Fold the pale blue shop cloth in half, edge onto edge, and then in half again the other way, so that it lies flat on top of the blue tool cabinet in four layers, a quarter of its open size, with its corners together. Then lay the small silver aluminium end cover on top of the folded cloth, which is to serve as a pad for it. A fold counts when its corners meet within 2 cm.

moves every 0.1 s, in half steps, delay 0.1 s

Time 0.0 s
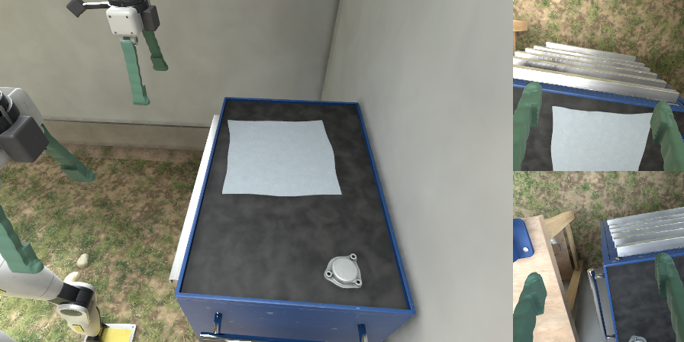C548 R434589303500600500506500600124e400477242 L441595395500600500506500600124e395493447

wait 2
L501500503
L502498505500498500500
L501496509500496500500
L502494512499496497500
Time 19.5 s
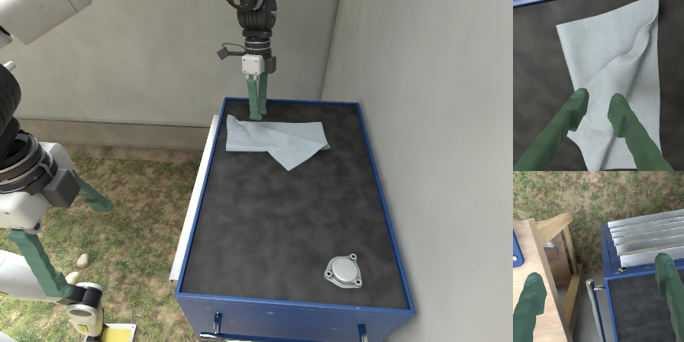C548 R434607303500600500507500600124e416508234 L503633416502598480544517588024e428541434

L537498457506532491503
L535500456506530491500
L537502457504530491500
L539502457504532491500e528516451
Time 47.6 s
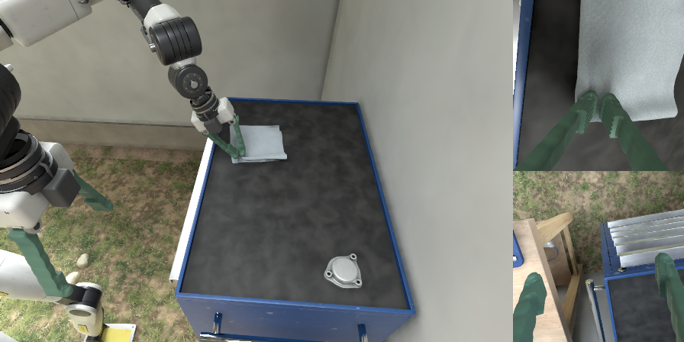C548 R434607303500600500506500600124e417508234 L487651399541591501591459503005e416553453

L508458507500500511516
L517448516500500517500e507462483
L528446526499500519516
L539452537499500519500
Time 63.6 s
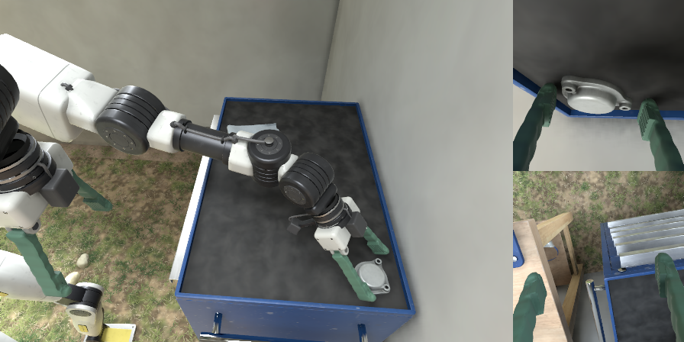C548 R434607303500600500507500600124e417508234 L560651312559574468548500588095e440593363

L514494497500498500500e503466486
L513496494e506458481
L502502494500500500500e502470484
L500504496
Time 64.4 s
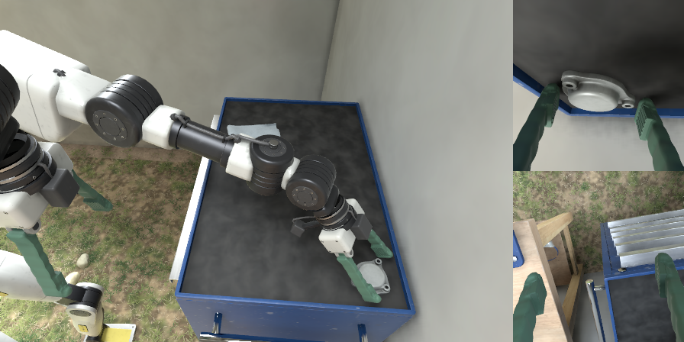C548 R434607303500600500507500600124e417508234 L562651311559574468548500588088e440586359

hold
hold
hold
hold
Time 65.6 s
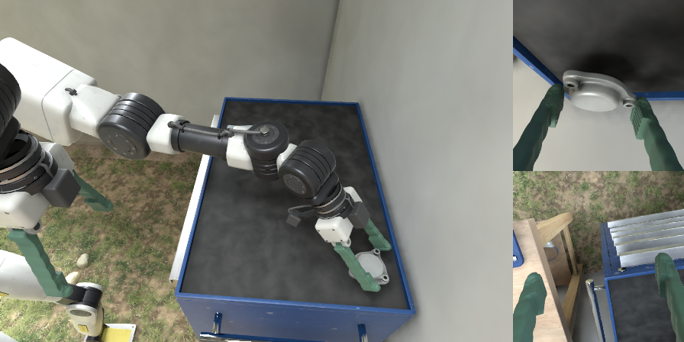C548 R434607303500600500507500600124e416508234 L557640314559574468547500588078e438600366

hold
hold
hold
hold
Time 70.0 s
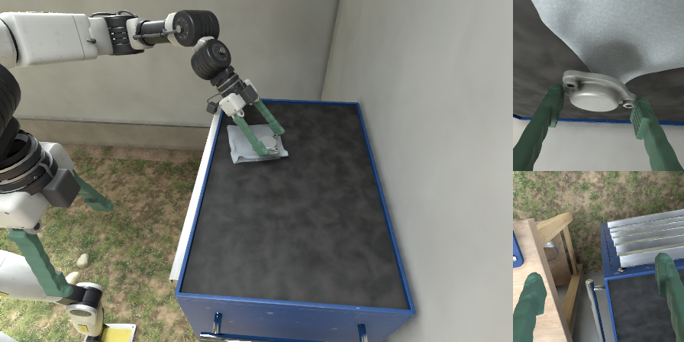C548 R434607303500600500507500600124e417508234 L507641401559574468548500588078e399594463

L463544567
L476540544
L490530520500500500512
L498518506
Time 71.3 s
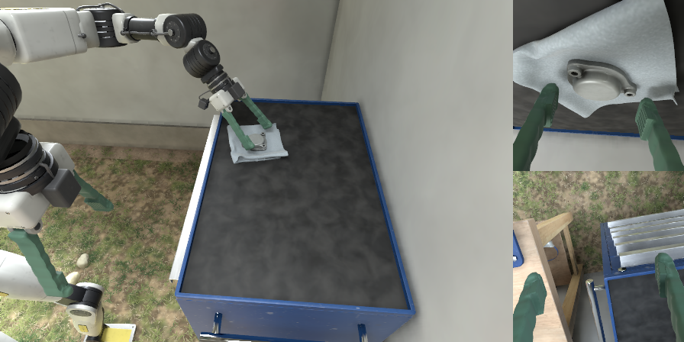C548 R434607303500600500507500600124e417508234 L499640411559574468548500588093e389591470

L450414491
L438424488499500502517
L433436490
L439452491
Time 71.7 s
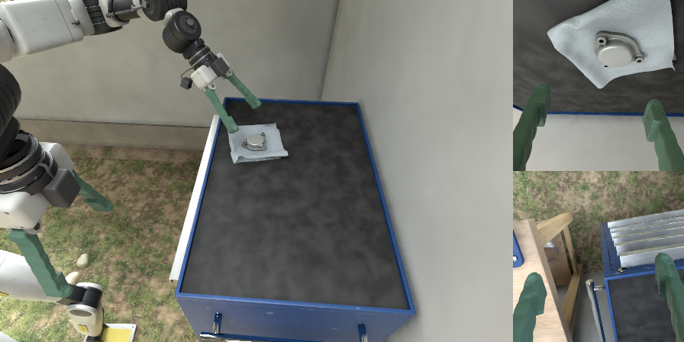C548 R434607303500600500507500600124e417508234 L486623409559574468547500588110e383582475

L464472494
L488492497
hold
L502502501500502500500
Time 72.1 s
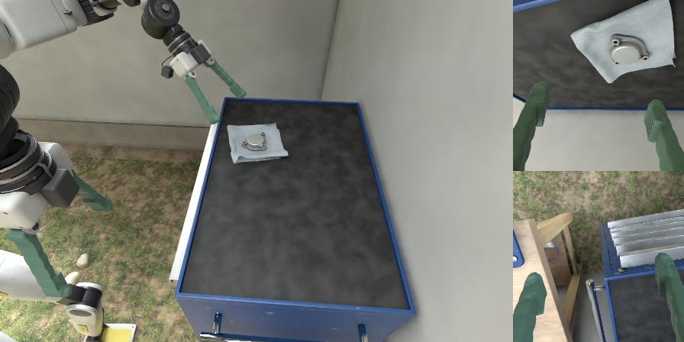C548 R434607303500600500507500600124e417508234 L482620409559574468547500588110e380579476

L500500500
hold
hold
hold
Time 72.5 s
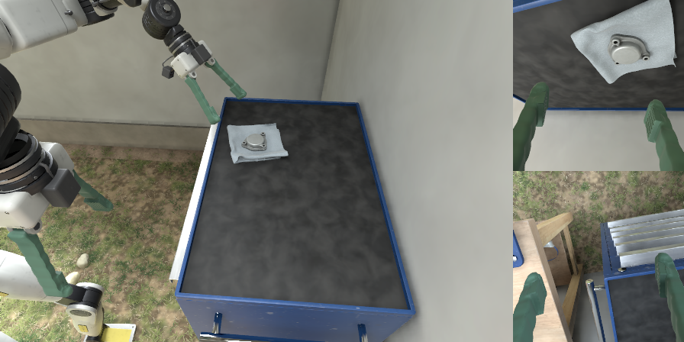C548 R434607303500600500507500600124e417508234 L482620408559574468548500588110e380579476

hold
hold
hold
hold
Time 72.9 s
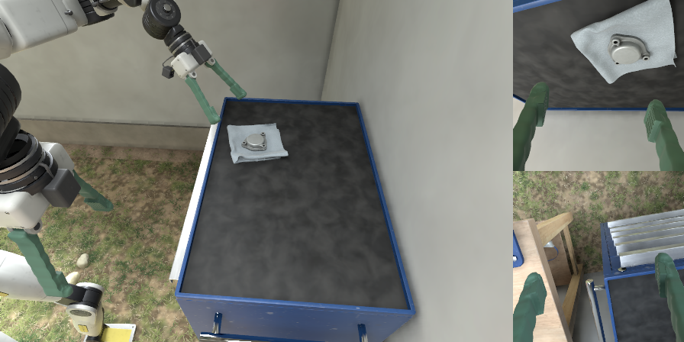C548 R434607303500600500507500600124e417508234 L482620409559574468548500588110e380579476

hold
hold
hold
hold
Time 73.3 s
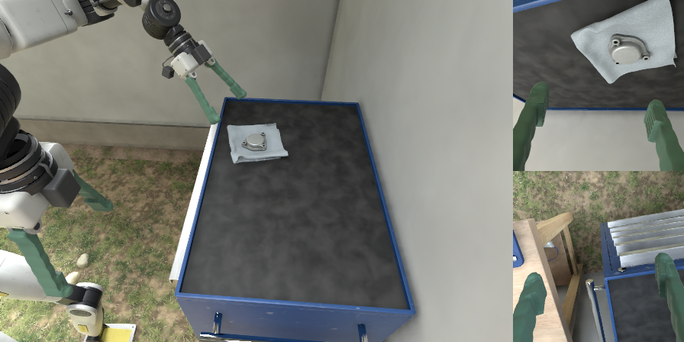C548 R434607303500600500507500600124e417508234 L482620409559574468548500588110e380579476

done
